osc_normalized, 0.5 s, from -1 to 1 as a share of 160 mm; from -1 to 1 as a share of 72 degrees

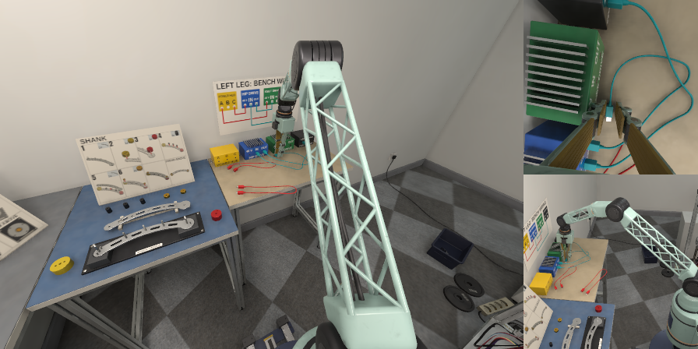R 958 -367 27, 6 4 -100, -100 -2 -6, 23. Base. Camera 59 173 614, 73 -34 -59, -42 -91 0

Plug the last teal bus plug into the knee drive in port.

[-0.009, 0.002, 0.004, 0.002, 0.030, 0.000, 1.00, 0.000, 0.000, 0.000]
